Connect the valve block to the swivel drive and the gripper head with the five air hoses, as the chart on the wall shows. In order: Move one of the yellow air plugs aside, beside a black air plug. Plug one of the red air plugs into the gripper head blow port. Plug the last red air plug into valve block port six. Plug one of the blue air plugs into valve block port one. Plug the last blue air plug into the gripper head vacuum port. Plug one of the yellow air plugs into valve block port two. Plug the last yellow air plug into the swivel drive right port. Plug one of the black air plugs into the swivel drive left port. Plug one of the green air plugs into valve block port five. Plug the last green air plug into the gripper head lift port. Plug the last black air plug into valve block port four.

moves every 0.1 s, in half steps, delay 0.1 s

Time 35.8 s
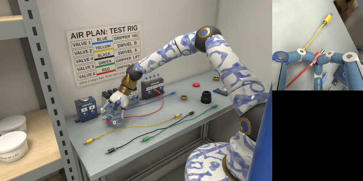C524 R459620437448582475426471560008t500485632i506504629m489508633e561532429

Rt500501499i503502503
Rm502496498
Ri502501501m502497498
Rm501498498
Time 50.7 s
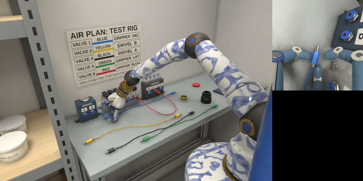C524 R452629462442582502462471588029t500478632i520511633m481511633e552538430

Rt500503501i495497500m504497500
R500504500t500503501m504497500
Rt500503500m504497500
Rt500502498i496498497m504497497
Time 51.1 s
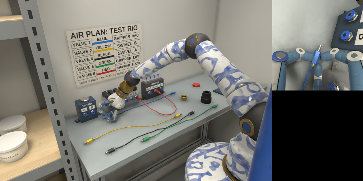C524 R452629462442581502462471588017t500483633i514508633m486509633e552538430

hold
R500502500t500504497i495497497m505495496
Rt500503499m504496498
R502496499i498499500
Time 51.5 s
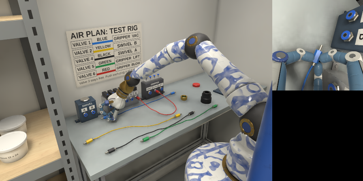C524 R452629462442581502462471588013t500484632i510506631m487509632e553538430

R503490495
R506480492t500504498m504495497
R508472488t500505497i498499499m505495496
R511466482t500506497i497498499m506494495
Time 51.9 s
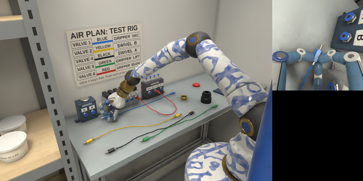C524 R452628461441581502462471588011t500484632i509505631m488508633e553536430

R513460481m507493495e520470486
R511466485t500506496i497498499m507493494e517476489
R506484492e509490495
Rt500505497i500499501m506493495
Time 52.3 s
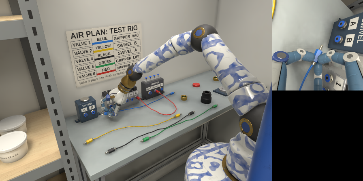C524 R455620457441581502463471588010t500485633i508504630m487508633e557530427

R500500500t500504497i501500501m505494495
Rt500503498i503501502m504494496
Rm503495497
Rt500502498m503496497
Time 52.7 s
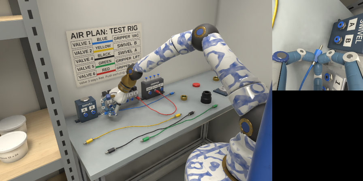C524 R455620457441581502462471588010t500485633i508504631m487508633e557530427

Rt500502499i499500500m503497498
R500492484i499500499
R502482456
R503470426
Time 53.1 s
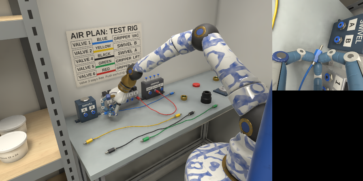C524 R455619456441581502462471588011t500484633i509505632m487508633e557529426

R503462408
R504458400499502498500
R506458395499506498500
R506460398500518500500
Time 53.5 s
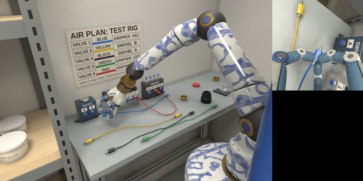C524 R456612439441581502463471588011t500485633i509505631m487508633e558517415

R505464404500536500500t500503498i499500500m503496497
R507470428501546502500t500504498i499499499
R513480466501548504500i498499499m504495497
R516488497501546504500t500504497m504495496
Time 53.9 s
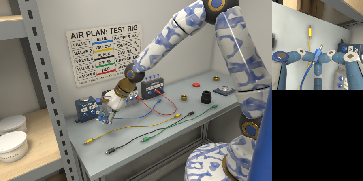C524 R457605420443580516484470594011t500485633i508505631m487508633e553502390

R516502528501548502500m505494496
R514512551501552502500i500500501m504495496
R516518565504556502500t500503498
R517518570507558502500
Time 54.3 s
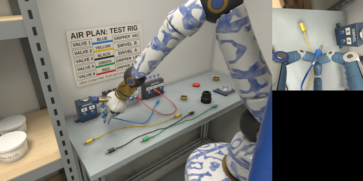C524 R461605424449579534518471594010t500485632i508504630m487508633e544501371

R515516571507556502500i501500500e420544437
R515518574507556502500e419552451
R515526582506556500500
R510530586507552499500i499500500
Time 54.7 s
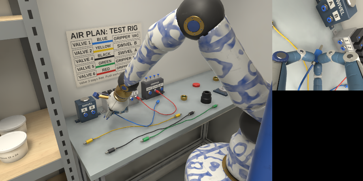C524 R465608439465577553554470579011t500485632i508504631m487508633e529508360

R503538590507538499500t500504498i498499499
R496542585504522499500m505495496
R492538567503510500500i499500499
R490528547
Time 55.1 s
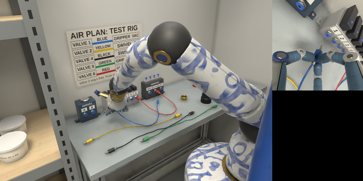C524 R465615457481575563574469560010t500485632i508504631m487508633e515522362

R494516526t500503498i501500500m504495496
Ri502501501
Rt500502499i501501501m503496497
hold
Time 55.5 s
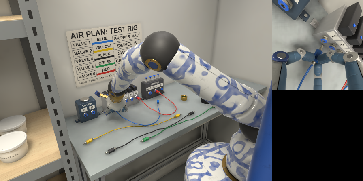C524 R464619463482575564575468558010t500485632i508504630m487508633e511526367

hold
R495500507497500497500
R491500511495500497500
R490500513
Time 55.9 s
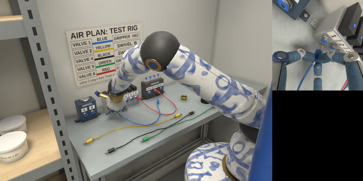C524 R463619464482575564574468559011t500485633i509505631m487508633e511526368

R492500512
R495500507
hold
hold
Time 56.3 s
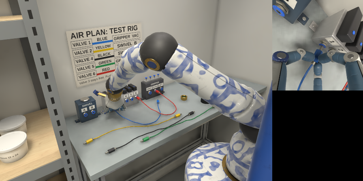C524 R462619466483576562574468559011t500485633i509505631m487508633e511527371

R500500503505500503500t500504497i498498498m505495495
R498498504511500507500t500507496i494496496m509493493
R497498505512500508500t500508495i493496495m510492492
R497498505512500508500t500510494i492496495m513490489
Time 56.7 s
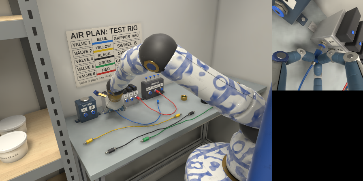C524 R461619466481574565575468558010t500485632i507504630m487508633e510528369

R496498508511500507500t500512492i492496494m515489487
R496500508t500513491i492495494m517488485
Rt500514490m517487484
R500498506501500502500t500515489i492495495m519487482
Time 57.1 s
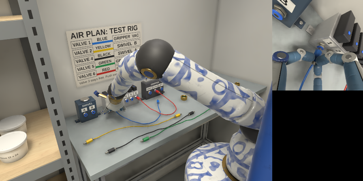C524 R461619467478569569576468556008t500485633i504503627m487508633e508531366

Ri493496496
Rt500514489i494497498m518487483
Rt500511492i496498499m514490488
Rt500504498i499499500m505496497
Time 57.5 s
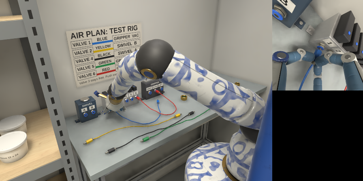C524 R461619467478568569576468556007t500485633i503502626m487508633e508531366

Rt500499500i501500500m499500500
Ri501501500m499501500
R498500504t500498500i502501501m498501500
Rt500497500i503502501m498502500
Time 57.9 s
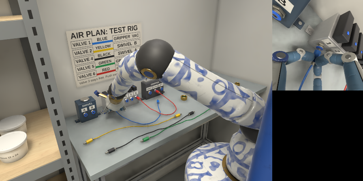C524 R461619467478568570576468556009t500484633i504502626m486508633e508531366

Rt500496500m497502500
Rt500498500i503501500
Ri506503502m499500500
Rt500501500i507504504
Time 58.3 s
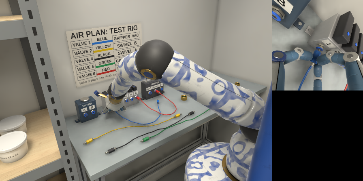C524 R461619468478568570576468556016t500480633i507504627m483510633e508531366

Ri507504505m501499500
R502500499503494500500i505503504
R503500497504486502500i503502502
R503502495505474503500
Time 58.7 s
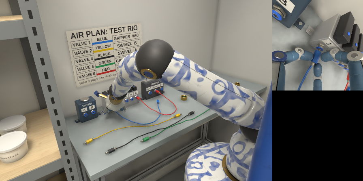C524 R461619467476567570575467558020t500481633i514508632m484509633e508531366

R505504493508464504500
R504504492508462504500
R504502492507468505500
R502502496503480503500
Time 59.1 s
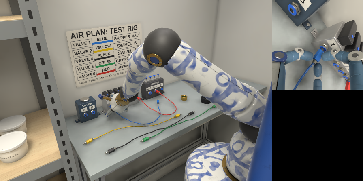C524 R461620466458563566560465572021t500481633i515509632m484509633e513525371

R502500499
hold
hold
Rt500506500i496498501m505497500
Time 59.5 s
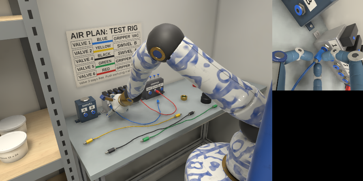C524 R461620465454562564556465575021t500481633i515509632m484509633e515523375

R502498499501500502500
Ri496498500
Rt500500499i499499499m502499499
R498500504t500505496i492495494m508495494
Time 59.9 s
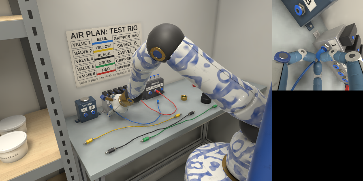C524 R461619465453561564556465575011t500487633i512507633m488507633e515523375

R496500508t500512491i484491486m517490485
R496500511t500518486i478488479m523487477
R492500515t500519485i480489482m524486476
R490498519t500519485i487493492
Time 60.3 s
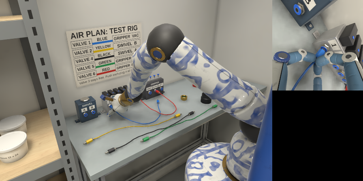C524 R461620466454562564556465575001t500488631i499499620m490507631e515523375

R487496522t500517488i495497500m521486481
R486496520t500515490i498499501m519487484
Rt500513492i500500503m517489487
R495496507t500511493i502501504m515490489
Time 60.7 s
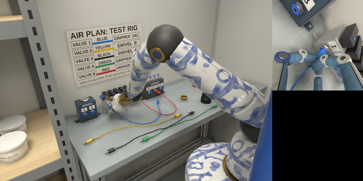C524 R460620467454562564556465575003t500488632i495497620m490507631e515524377

R499496498t500510495i504502506m512492492
R502496496t500508496i505503507m510493494e498500488
R502496496t500507496i506504507m508494495e498500491
Rt500506496i506504507m507494495e500500497
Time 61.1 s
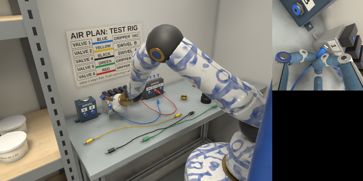C524 R461620466453561564556465575002t500489633i497498623m491507634e515523376

Rt500505497i507504507m506495496
Rt500504497i507504507m505495496
Rt500504498i507504508m504496497
R500500500i507504507
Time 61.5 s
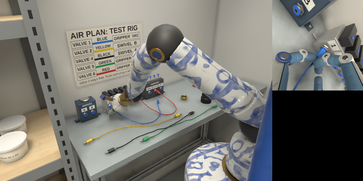C524 R461619466453561564556465575000t500488634i499500625m490508634e515523375

Rt500503498i507504507m503496497
Rt500500498i510505507m500498498
Rt500493498i516509507m494501498
Rt500489499i519510506m490504498
Rt500489500i515509504m490504499
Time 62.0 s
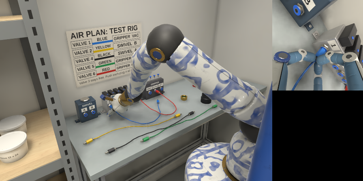C524 R461619466453561564556465575011t500485633i509505630m488508633e515523375

Rt500494500
hold
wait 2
R502498499
R502494496
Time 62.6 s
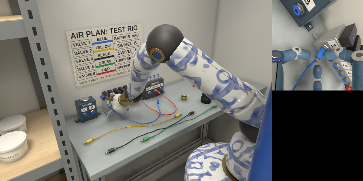C524 R461620466453561564556465575031t500476633i520512633m479511632e515523375

R506486492495500497500
R511478488489500493500
R514468483481498487500
R522462479473498481500
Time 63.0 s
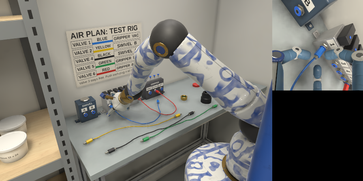C524 R462617464455564562556466576031t500476633i520512633m479511632e519520376

R546462490473502481500
R572472502477508485500
R592486522484518490500
R605498540492526494500
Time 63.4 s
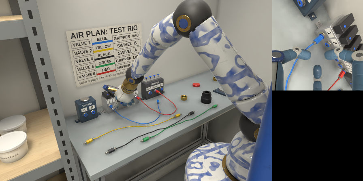C524 R472611462465579551554473580031t500476633i520512633m479511632e535509384

R612504552498532494500
R613506553499534496500
R611506553499534496500
R609506554502534496500
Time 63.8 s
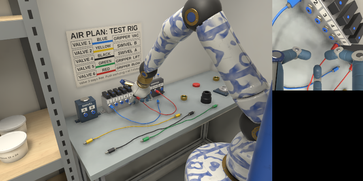C524 R494611472478581554568473568031t500476633i520512633m479511632e540506386

R605512555502528496500
R595518556500522497500
R568530552
R538536541
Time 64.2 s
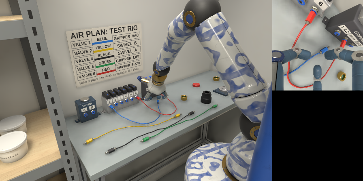C524 R517614484491582557580472553031t500476633i520512633m479511632e542508392

R514526525
hold
hold
hold
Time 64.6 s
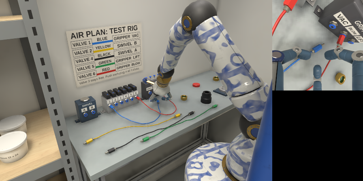C524 R521619490492582557581471552031t500476633i520512633m479511632e542511398

R498524523502504499500
R497548542502506499500
R497554539
R498542523
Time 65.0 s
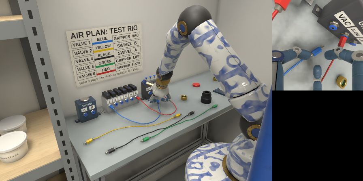C524 R521624494494581558582471550031t500476633i520512633m479511632e539516402

R499522508
hold
hold
Rt500506501i495497500m504498501
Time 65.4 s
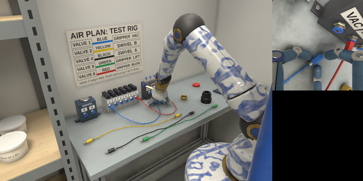C524 R521629497494581558582471549031t500477632i520512633m480512632e537520406

Ri491495500m509495501
Ri496497500m504498500
Rt500504500i495497500m505497500
Rt500503500
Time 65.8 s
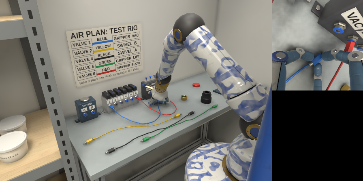C524 R520629497494581558582471549018t500483633i514509633m485509633e538520406

Rt500505496i490494493m510494493
Rt500512490i482489484m519488483
Rt500510491i485491487m516489485
Ri493496496
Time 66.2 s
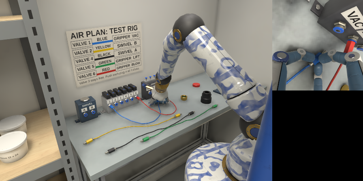C524 R521629497494581558582471549009t500485631i507504627m488509632e537520406

R500500500t500512493i502501508m514484486
R500494500t500509496i509506513m507484491
R500486500t500505498i512508514m502486494
R500478500t500504497i512507512m500488495
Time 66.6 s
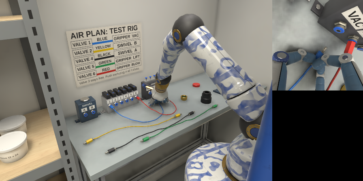C524 R521629497494581558582471549002t500487631i498499622m494511632e537520406

R499470496t500503497i511506509m499491495
R501464492t500503497m500493496
R501462489t500503498m502495497
R501470492m502495497e515480487
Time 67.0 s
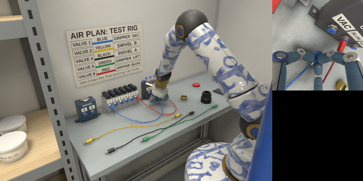C524 R521623497494581558582471549011t500484633i509505631m489508633e539516403

Re512490495
Rt500502498m502496497
Rt500503498
hold
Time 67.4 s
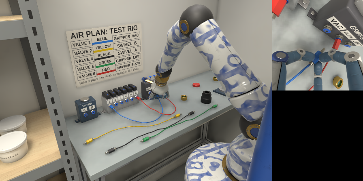C524 R521620495494581558582471549012t500484633i511506632m489508633e541514402

Rt500504498i499500500m503495497
R502492499502492496500t500505497i498499499m504494496
R500480497502476487500
R496480501504464480500
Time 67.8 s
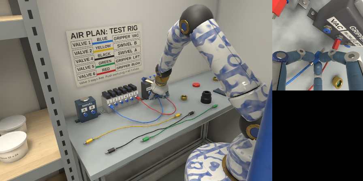C524 R521619495494581558580469551012t500484632i510506632m488508633e542513401

R489492512507460478500i499499500
R484506519509462479500
R481514521507468484500m505493495
R487514519507478489500
